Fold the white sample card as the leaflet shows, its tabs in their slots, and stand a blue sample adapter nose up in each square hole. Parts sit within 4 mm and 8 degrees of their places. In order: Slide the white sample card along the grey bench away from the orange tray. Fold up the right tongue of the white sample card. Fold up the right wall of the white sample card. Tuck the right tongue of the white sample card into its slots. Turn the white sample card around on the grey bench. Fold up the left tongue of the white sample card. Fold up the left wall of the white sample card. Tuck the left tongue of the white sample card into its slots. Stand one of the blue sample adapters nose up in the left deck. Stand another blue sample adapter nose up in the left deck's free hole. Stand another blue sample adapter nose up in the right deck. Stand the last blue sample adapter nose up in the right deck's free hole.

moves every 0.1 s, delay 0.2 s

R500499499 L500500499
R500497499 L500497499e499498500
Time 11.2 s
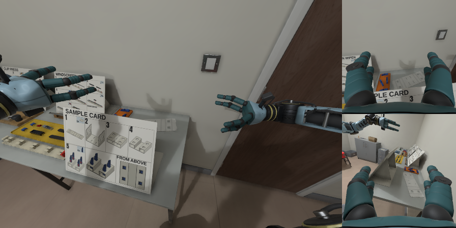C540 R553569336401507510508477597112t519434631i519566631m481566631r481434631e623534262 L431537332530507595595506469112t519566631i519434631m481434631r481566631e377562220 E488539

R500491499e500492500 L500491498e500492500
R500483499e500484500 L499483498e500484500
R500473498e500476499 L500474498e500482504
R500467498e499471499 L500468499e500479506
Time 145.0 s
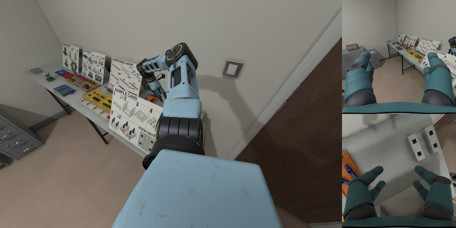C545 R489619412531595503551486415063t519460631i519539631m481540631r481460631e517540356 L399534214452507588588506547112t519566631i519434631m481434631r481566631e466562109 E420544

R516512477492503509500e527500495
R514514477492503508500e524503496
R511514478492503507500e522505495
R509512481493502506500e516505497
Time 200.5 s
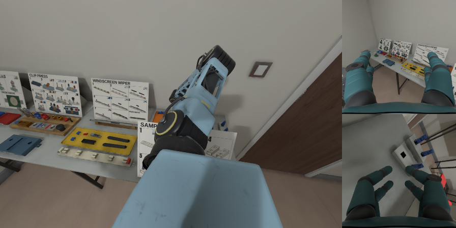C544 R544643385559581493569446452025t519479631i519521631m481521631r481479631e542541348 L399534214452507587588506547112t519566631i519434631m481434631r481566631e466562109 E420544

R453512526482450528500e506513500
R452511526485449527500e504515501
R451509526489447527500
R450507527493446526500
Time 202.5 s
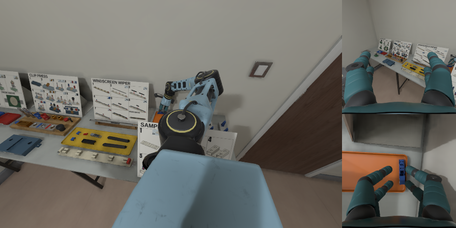C544 R487650414466594509508493599025t519479631i519521631m481521631r481479631e541561351 L399534214452507587588506548112t519566631i519434631m481434631r481566631e466562109 E420544

R485517507
R491512504
R497508502
R500504500
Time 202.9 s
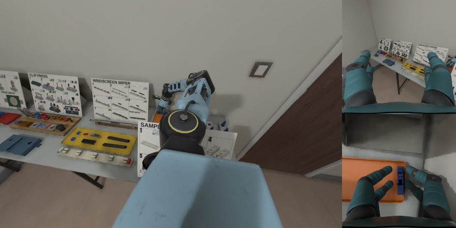C545 R483655416466594508507494600025t519479631i519521631m481521631r481479631e533563354 L399535214452508587588506548112t519566631i519434631m481434631r481566631e466562109 E420544

hold
hold
hold
Rt500505500i500495500m500495500r500505500
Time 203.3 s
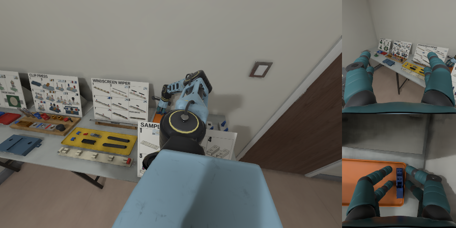C545 R482656417466594509507493600025t519479631i519521631m481521631r481479631e532563355 L399535214452507587588506548112t519566631i519434631m481434631r481566631e466562109 E420544

hold
Rt500505500m500495500r500505500
Rt500505500i500495500m500495500r500505500
Rt500505500i500495500m500495500r500505500
Rt500505500i500495500m500495500r500505500
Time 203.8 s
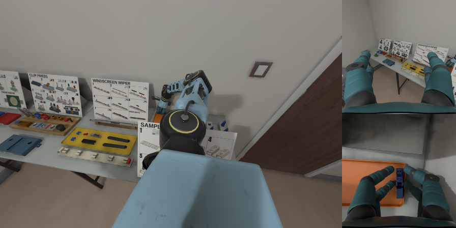C545 R482656417466594509507493600015t519485631i519516631m481516631r481484631e532563355 L399534214452507587588506548112t519566631i519434631m481434631r481566631e466562109 E420544

Rt500505500i500495500m500499500r500501500
Rt500505500i500495500
Rt500505500i500495500r500500499
Rt500505500i500495500
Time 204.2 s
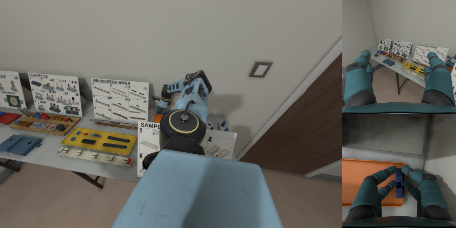C544 R482656417466594509507493600003t519491631i519510631m481515632r481486632e532563355 L399535214452507587588506548112t519566631i519434631m481434631r481566631e466562109 E420544

Rt500502500i500497500m500498500r500502500
Rt500503498i500496498m500493498r500507498
Rt500506496i500491495m500488495r500512496
Rt500508496i500488494m500485494r500514494
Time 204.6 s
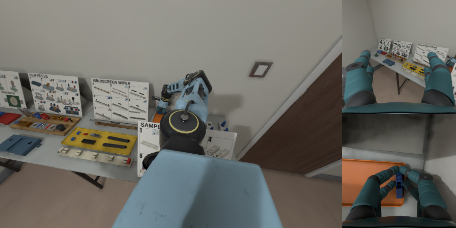C544 R482656417466594509507493600000t519494631i519508631m481515632r481486631e532563355 L399535214452507587588506548112t519566631i519434631m481434631r481566631e466562109 E420544

Ri500489494
hold
hold
R501497498
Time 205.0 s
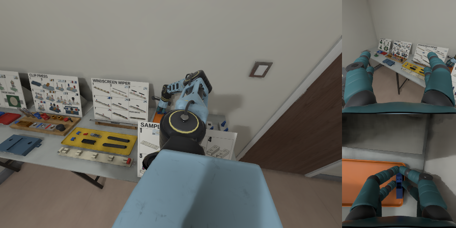C545 R482656417466594509507493600000t519495630i519506630m481514631r481488631e532563355 L399534214452507587588506548112t519566631i519434631m481434631r481566631e466562109 E420544

R502496497500503500500
R503496493500513500500
R505497490500525500500
R506497486500535500500
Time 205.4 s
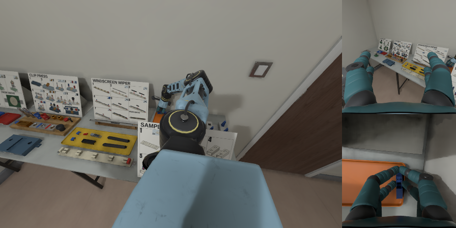C545 R482656416467594510511493599000t519495630i519506630m481514631r481488631e533563354 L399534214452507587588506548112t519566631i519434631m481434631r481566631e466562109 E420544

R506497484500540500500e516483494
R505498483501542501500e510482495
R504498483501542501500
R503499483500542501500
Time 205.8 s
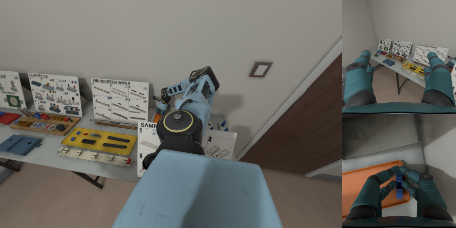C544 R485655412475594524553493585000t519495630i519507630m481514631r481488631e538558353 L399534214452507587588506548112t519566631i519434631m481434631r481566631e466562109 E420544

R501499483500543501500
R501499483500543501500
R500499483500541501500
R501501488501530500500
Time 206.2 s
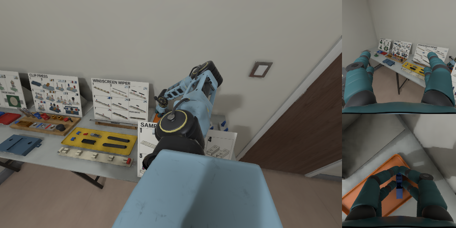C545 R486655407487594532585493553000t519495630i519507630m481514631r481488631e538553353 L399535214452507587588506548112t519566631i519434631m481434631r481566631e466562109 E420544

R500502493501518500500
hold
hold
hold
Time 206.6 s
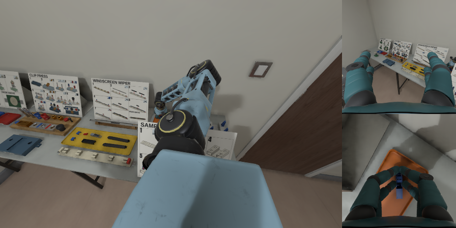C544 R486656405494594535594493534000t519495630i519507630m481514631r481488631e536553353 L399535214452507587588506548112t519566631i519434631m481434631r481566631e466562109 E420544

R501500499
hold
hold
Rt500504497i500491495m500488495r500511495
Rt500496500i500501499m500496498r500503498
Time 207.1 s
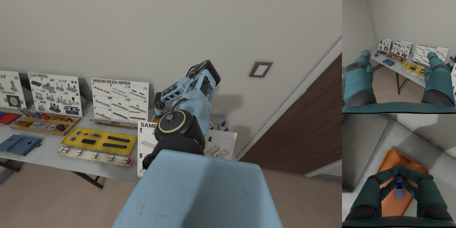C544 R486656404495594535594493534000t519495630i519507630m481514631r481488631e536554353 L399534214452507587588506548112t519566631i519434631m481434631r481566631e466562109 E420544

Rt500487501i500511501m500505500r500494500
Rt500485501i500515501m500508500r500492500
Rm500508500r500491500
Rr500494500
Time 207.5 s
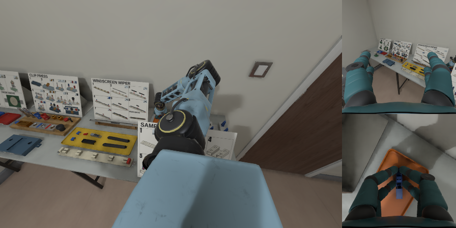C545 R486656404495594535594493534017t519483631i519516631m481518631r481482631e536554353 L399535214452507587588506548112t519566631i519434631m481434631r481566631e466562109 E420544

Rm500502500r500498500
Rt500499500
R501500501496500499500
R501501503489501498500
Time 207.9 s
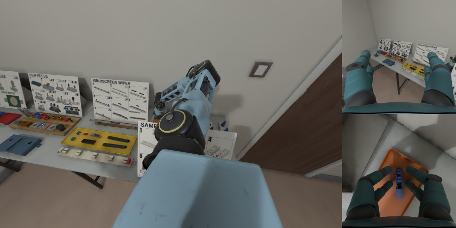C544 R486656404495594535594493534026t519479631i519521631m481522631r481478631e536554353 L399534214452507587588506548112t519566631i519434631m481434631r481566631e466562109 E420544

R501503505482501497500
R500504505478501496500
R499504505477500497500
R498504504476500497500
